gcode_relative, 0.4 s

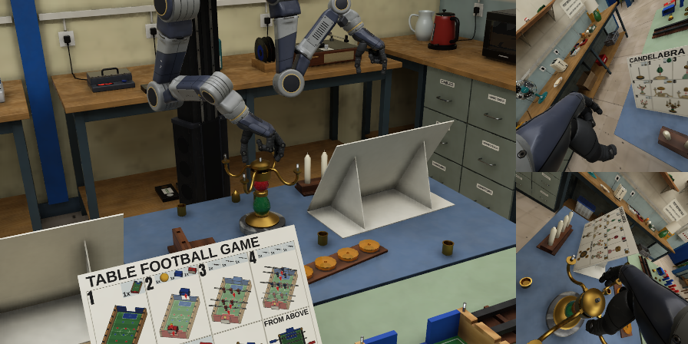R 321 -142 223, 0 0 -100, 61 79 0, 74, tips 15 2 124, 24 91 126, 7 91 125, -10 40 65, -21 39 59. L 304 400 367, 1 0 -100, -88 -47 0, 43, tips 15 -7 124, 15 -87 126, 6 -44 74, -10 -40 66, -21 -39 60. Base. Camera 1388 -1201 811, -66 64 -39, 71 71 -3

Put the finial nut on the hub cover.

T1 G91 G1 X0.3 Y-0.1 Z13.4 A0.0 B0.0 C0.0 S74.7
